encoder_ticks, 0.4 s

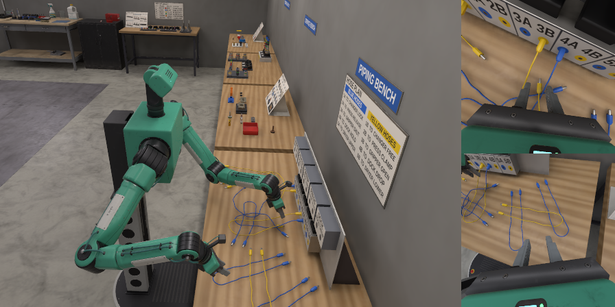R joints -38 47 53 121 83 -77 -29, 385 -553 216, 56 27 -79, 43 -90 0, 33. L joints 38 -14 -38 72 -5 -97 53, 662 -77 89, 37 10 -92, 25 -97 -1, 33. Torso joints 733. Base. Camera 387 -1402 1184, 1 87 -50, 100 1 3
1617,2586,2649,3422,2988,1168,1713,33,2479,1892,1614,2867,1989,948,2649,33,733,0,0,2048

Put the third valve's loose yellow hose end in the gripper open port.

1616,2585,2654,3418,2992,1163,1705,33,2497,1899,1583,2826,2030,980,2686,33,732,0,0,2048
